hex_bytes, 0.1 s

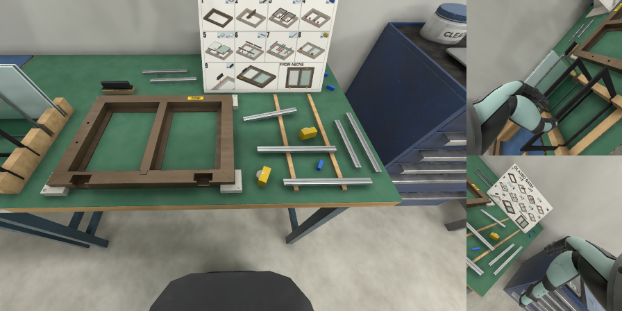R 410 81 195, 0 100 0, -3 0 100, 81, tips 13 -10 103, 18 89 104, 3 89 105. L -650 221 209, 0 100 0, 2 0 -100, 26, tips 13 -20 104, 18 -59 106, 4 -59 105. Base. Camera 431, 1 83 56, 100 -1 0

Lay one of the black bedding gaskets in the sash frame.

8008008008008008000008008008008008008008008008008127F9820800800800AD1800800800800800800800800800800800800
